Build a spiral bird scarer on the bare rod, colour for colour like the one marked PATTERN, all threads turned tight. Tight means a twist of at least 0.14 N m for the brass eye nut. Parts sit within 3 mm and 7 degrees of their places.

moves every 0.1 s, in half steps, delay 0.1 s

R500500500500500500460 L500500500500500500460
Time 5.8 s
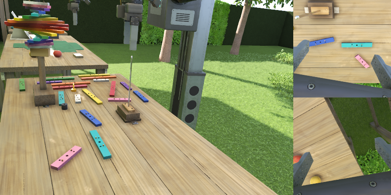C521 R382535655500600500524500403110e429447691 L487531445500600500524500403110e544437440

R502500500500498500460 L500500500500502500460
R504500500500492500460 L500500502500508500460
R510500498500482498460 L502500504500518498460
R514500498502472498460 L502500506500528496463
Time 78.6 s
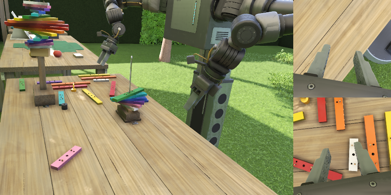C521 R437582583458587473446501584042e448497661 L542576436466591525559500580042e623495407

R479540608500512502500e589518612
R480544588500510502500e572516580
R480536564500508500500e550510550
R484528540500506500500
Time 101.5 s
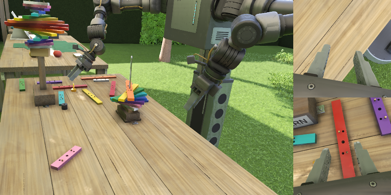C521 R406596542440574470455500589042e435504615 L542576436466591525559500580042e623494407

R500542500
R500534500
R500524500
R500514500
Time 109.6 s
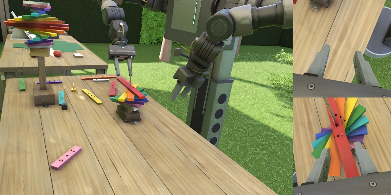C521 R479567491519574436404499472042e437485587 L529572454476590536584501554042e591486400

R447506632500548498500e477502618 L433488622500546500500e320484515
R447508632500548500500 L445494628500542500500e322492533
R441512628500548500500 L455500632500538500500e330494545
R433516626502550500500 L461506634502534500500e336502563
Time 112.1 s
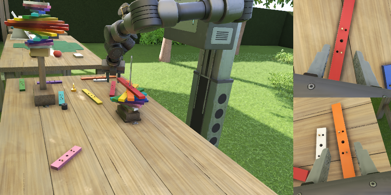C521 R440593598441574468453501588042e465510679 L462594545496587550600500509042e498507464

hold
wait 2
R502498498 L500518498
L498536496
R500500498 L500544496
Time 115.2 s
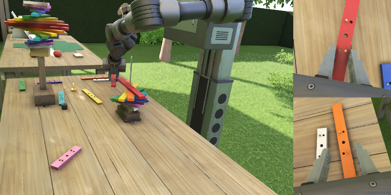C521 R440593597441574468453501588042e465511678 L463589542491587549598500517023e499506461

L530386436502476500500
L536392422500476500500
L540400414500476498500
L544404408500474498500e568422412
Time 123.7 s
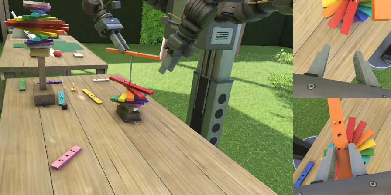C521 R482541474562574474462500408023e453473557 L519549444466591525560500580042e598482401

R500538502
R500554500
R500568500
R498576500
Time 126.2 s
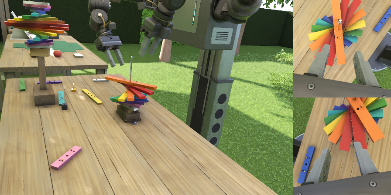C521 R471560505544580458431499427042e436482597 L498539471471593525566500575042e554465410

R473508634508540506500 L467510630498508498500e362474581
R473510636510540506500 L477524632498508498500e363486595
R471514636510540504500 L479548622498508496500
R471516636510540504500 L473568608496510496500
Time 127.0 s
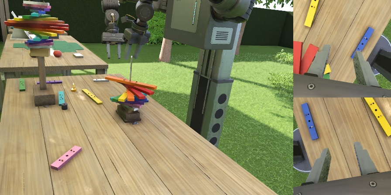C521 R460566560511588453403500476042e444483652 L480559512479595523574500567042e510477441

R479540604510532500500e549524594 L394590489496508498500
R484538584508526500500e542524568 L396590487496508498500
R488532558506520500500 L400592487496508498500
R492522534504512500500 L406588488496508500500
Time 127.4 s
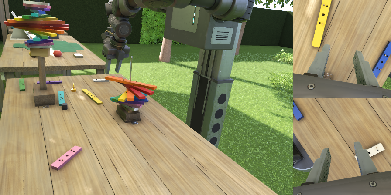C521 R456574579501590457400500497042e453488667 L460577511483596522578499562042e503490450

R496512514 L424576492496506500500
L442562496498506500500
L464544502
L480528502498502502500
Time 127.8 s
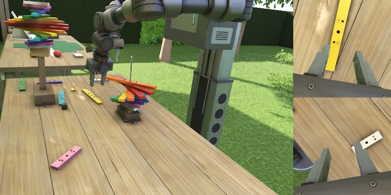C521 R455576582500591458400500501042e453489668 L446591511486597522581499558042e499499461

L490512500
L496504498
hold
hold
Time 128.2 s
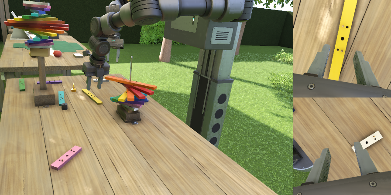C521 R455576582500591458400500501042e453489668 L444594512485597521582500558042e498500463

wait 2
L506516490
L510532484
L510544484
L504542492
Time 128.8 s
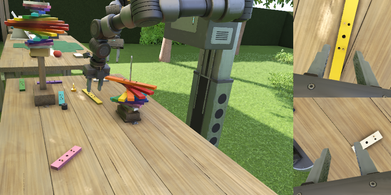C521 R455576582500591458400500501042e453489668 L445598510485597521581501558042e499503461

L502536498
L502524502
L502514502
L500508500
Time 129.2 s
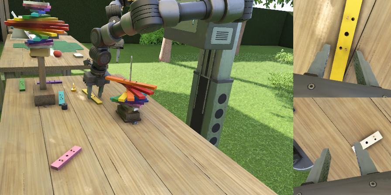C521 R455576582500591458400500501042e453489668 L445605509485597521582500558042e499507462

hold
hold
hold
L500498500500500500460
L500498500500500500460
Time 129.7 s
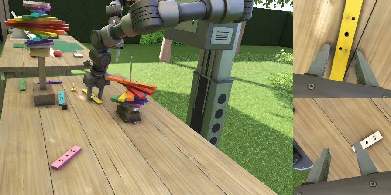C521 R455576582500591458400500501042e453489668 L445605509485597521582501558042e499508462

L500500500500500500460
L500500500500500500462
hold
hold
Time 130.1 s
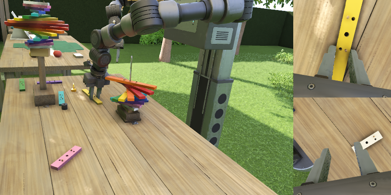C521 R455576582500591458400500501042e453489668 L445605509485597521582501558023e499508463

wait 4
L500492500
L502482500
L500462500500496500500
L502444498500492500500
L502422498500486500500
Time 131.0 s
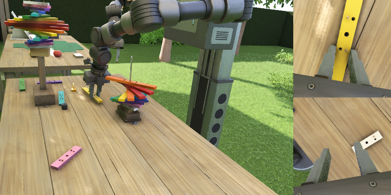C521 R455576582500591458400500501042e453489668 L445600509484597520580501559023e499503461

L504402494500478500500
L512386492502472498500e508420468
L520376486502468498500
L530370480500466500500
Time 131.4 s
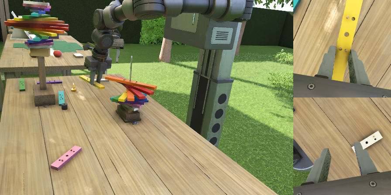C521 R455576582500591458400500501042e453489668 L446583508482597518572500569023e500493456

L542370472500464500500
L556376464500464500500
L568388458500466498500
L580402448500466498500e556420448
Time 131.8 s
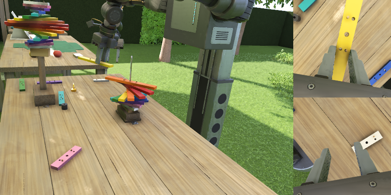C521 R455576582500591458400500501042e453489668 L456555502477596513550501586023e509472444

L592416440500464498500e570412446
L602438437500464498500e578424440
L608454433500466498500e582434444
L606474435500468498500e582446448
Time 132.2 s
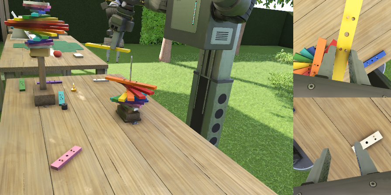C521 R455576582500591458400500500042e453489668 L474539490474596507528501596023e524457433

L596490441500472498500e574464454
L578502452500478498500e556486462
L560506462500482498500e542496470
L542510474500488498500e526500480
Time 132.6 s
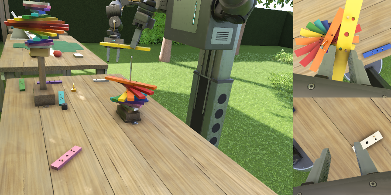C521 R455576582500591458400500501042e453489668 L492537479473596503511500599023e536452425

L526508484500492498500
hold
L504500498
hold
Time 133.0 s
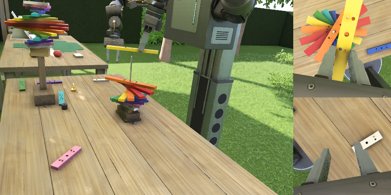C521 R455576582500591458400500501042e453488668 L496538476474597501505500600023e538452423

hold
hold
L500506482
L500510466
L500514468
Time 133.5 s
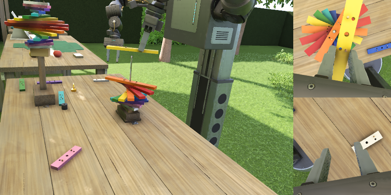C521 R455576582500591458400500501042e453488668 L496538475474597501506500600023e539453422

L500518482
L500520494500498500500
L500524500
L500536502
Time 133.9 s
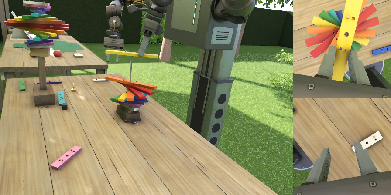C521 R455576582500591458400500501042e453488668 L496542471474597501505500600023e541458419

L500554502
L500562498
L500566498
L500564500e482548498
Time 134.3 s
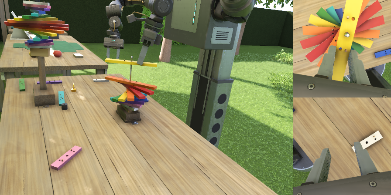C521 R455576582500591458400500501042e453488668 L496553471474597501505500600023e537467418

L502562502e484546498
L502552500e488540498
L502538500
L500524500
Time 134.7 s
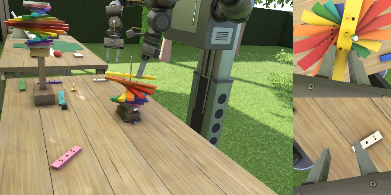C521 R455576582500591458400500501042e453488668 L496565471474597501505500600023e534475418

L500512500500500500519
hold
hold
hold
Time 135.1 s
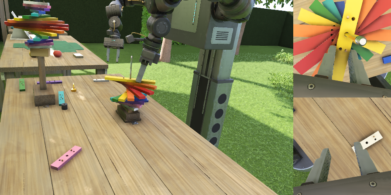C521 R455576582500591458400500501042e453488668 L496567471474597501505500600031e533477418

hold
hold
hold
hold
R500500506 L500488500
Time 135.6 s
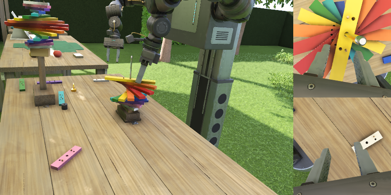C521 R455576582500591458400500501042e453488668 L496567471474597501505500600042e533477418

R500500514 L500474498500502500500
R500498528 L502454486500512504500
R500494542 L504440470500524508500
R502492558 L518434440502536510500
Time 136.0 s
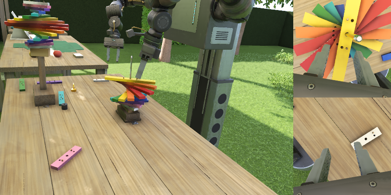C521 R455576587500591458400500501042e458489674 L496559468472596503513500599042e540472414

R502490570 L534434416504544512500
R502492576 L559446404506548514500
R502494574 L576460412506546514500e694528457
R502502564 L580480434504542512500e672532475
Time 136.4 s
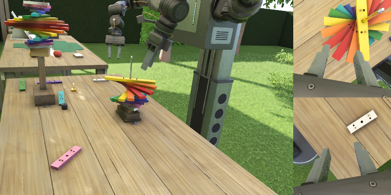C521 R455574602500590457400500501042e472492687 L507548451467593516542500591042e576474402

R500508552 L572494456504534510500
R496512536 L552506474502524506500
R496510522 L530510484502516502500
L514508492
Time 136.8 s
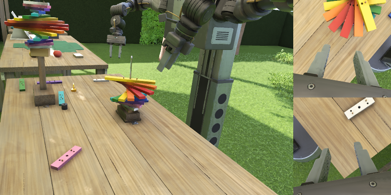C521 R455576610500590457400500500042e480494692 L518548444465591524558501581042e597480401

R500502502
hold
hold
B501500503
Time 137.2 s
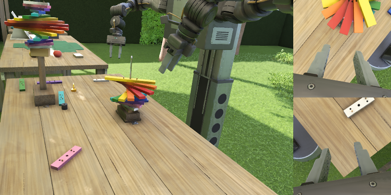C521 R455576610500591458400500501042e480494692 L519548444466591525559500581042e598481401

R500500500 B504500513
B509500528
R498500496 L500502496 B513500543
B516501554
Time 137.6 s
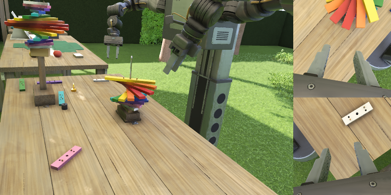C521 R450576603502590457400500495042e473494688 L523548440465591523555500584042e602481401

B520501564
R500500498 L502500498 B522501568
R500500498 L502500500 B522501571
B522502574
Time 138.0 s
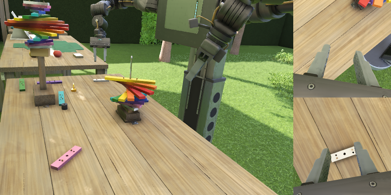C521 R436576568512591459404500473042e437494654 L543548426460591515535500594042e631481407

B521502570
B520501562
B517501553
B513501543
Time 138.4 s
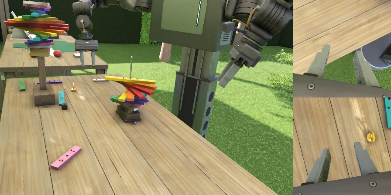C521 R430576536519591463411500455042e414494621 L562548418458591507516500599042e652481416

R500500504 B509501530
L500498504 B505500515
R500500506 L498498502
hold
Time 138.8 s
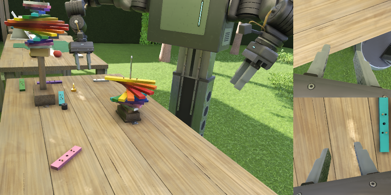C521 R429576527522591464414500450042e408494611 L568548417458591504510500599042e658481420

hold
hold
L500502498
hold
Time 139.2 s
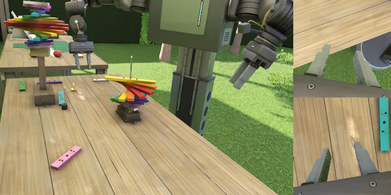C521 R429576528521591464414500450042e409494611 L568548417458591504510500599042e658481419

hold
hold
R492496502
R482494506502500502500
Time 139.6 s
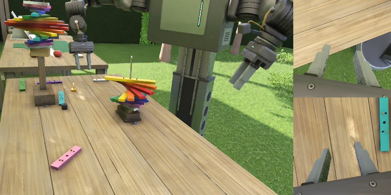C521 R428576528522591464414500450042e409494611 L568548417458591504510500599042e658481419

R466490516504500502500
R450488530506502504500
R430486548510502506500
R416490564512502508500
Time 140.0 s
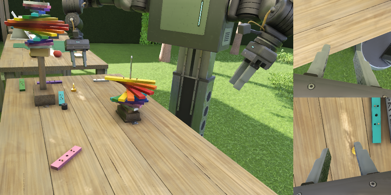C521 R419574533519593467413500450042e411494615 L568548417458591504510500599042e658481419

R400496573514502508500
R386502577516502508500
R376510567518502510500
R370518549518502510500
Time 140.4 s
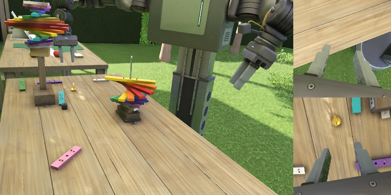C521 R397574548513596476412500452042e413494618 L568548417458591504510500599042e658481419

R366528523518500510500
R364534501518502510500
R366542477518502510500e447482380
R374546463516502510500e451486362
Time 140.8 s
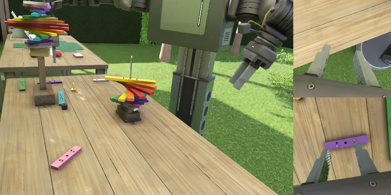C521 R371580550508599487412501453042e404492601 L568548417458591504510500599042e658481419

R384548455516500512500
R402550457514500510500
R422548466512502510500
R440542476510502508500
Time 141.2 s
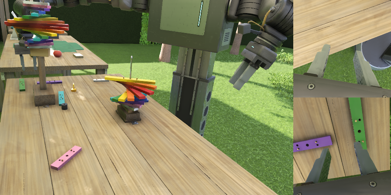C521 R351590542503600496411501454042e397494573 L568548416458591504510500599042e658481420

R460532488506500506500
R474522494504500504500
hold
R496504500
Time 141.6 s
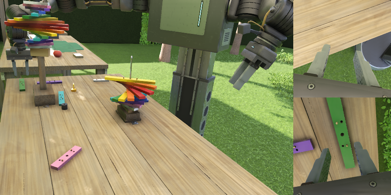C521 R345595540501600500411500454042e397499563 L568548417458591504510500599042e658481419

hold
hold
R490514514
R482528528
R486540526
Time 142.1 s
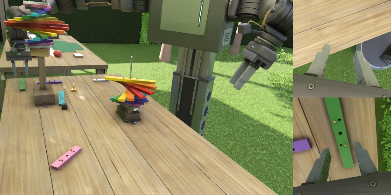C521 R343597543500600500411500454042e398501561 L568548417458591504510500599042e658481419

R492544514
R498540504
R498530502
R500516500
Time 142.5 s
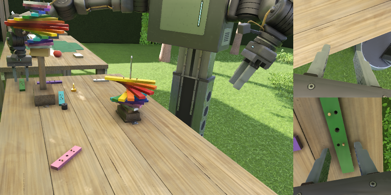C521 R342604545500600500411500454042e399507559 L568548417458591504510500599042e658481419

R500508500
hold
hold
hold
R500500500500500500460
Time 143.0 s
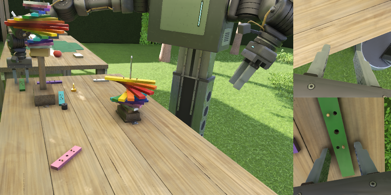C521 R342606545500600500411500454042e399509558 L568548417458591504510500599042e658481419

R500500500500500500460
R500500500500500500460
R500500500500500500460
hold
hold
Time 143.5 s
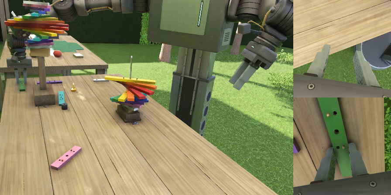C521 R342606545500600500411500454023e399509558 L568548417458591504510500599042e658481419

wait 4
R500492500
R500482498
R500474486500496500500
R504468476500492500500
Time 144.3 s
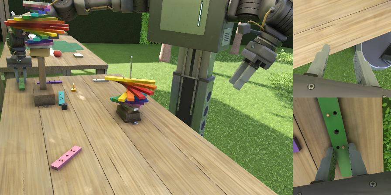C521 R342603544500600500412500453023e399507558 L568548417458591504510500599042e658481419

R528456482496484498500
R556442498492480496500
R588430514486476490500
R610426523480476484500
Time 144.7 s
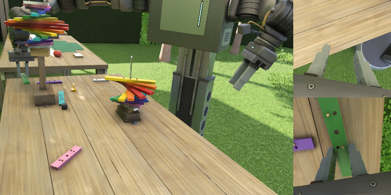C521 R352593542503600495418500442023e398495574 L568548416458591504510500599042e658481419

R622426523474478478500
R626430517470480474500
R632430513470482470500
R634432511468484468500
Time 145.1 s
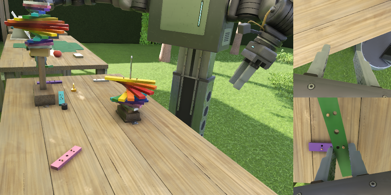C521 R377578546520596478427499431023e404492602 L568548417458591504510500599042e658481419

R634432509468486466500
R632430509468486464500
R634428509470486464500
R634426507470488464500e548512570
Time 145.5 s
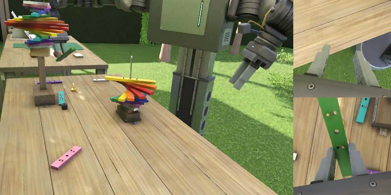C521 R403565547542582462434499425023e414495619 L568548417458591504510500599042e658481419

R632424507472488464500e550496564
R632422509474488464500e550486560
R628420507478486468500
R626414497480484470500
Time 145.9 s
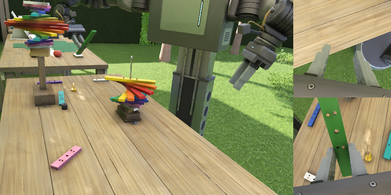C521 R429550549562564454440499420023e424495632 L568548417458591504510500599042e658481419

R620416483482482472500
R614416465486480476500
R598424439492474484500
R580434416498468496500
